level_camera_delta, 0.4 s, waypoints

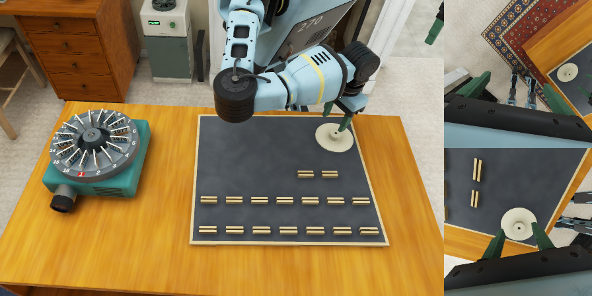R 321 712 641, -1 100 1, -51 -1 86, 56. L 605 534 802, 0 100 0, -83 0 -56, 110. Base. Camera 818, 0 80 60, 100 0 0

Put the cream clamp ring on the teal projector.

R527536514500488499497 L500500500 B500500500
